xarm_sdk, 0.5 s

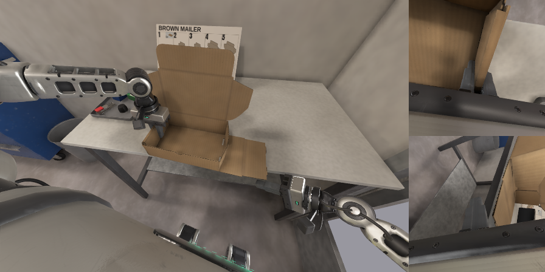R 334 -90 824, 19 85 -49, 11 47 87, 0. L 377 309 878, 0 0 -100, -10 100 0, 9. Base. Head 20 50. Camera 112 26 1274, 61 22 -77, 34 -94 0
right.set_servo_cartesian([333.8, -90.3, 824.1, 119.1, 0.0, 167.1])
right.set_gripper_position(0)
left.set_servo_cartesian([377.3, 309.2, 877.6, -179.9, 0.2, -174.4])
left.set_gripper_position(70)
base.move(0.0, 0.0, 0.0)
head.move(19.9, 49.9)

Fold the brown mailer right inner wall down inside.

right.set_servo_cartesian([346.7, -79.7, 821.1, 119.3, -0.1, 167.1])
right.set_gripper_position(3)
left.set_servo_cartesian([377.6, 309.0, 877.8, -179.9, 0.1, -174.4])
left.set_gripper_position(35)
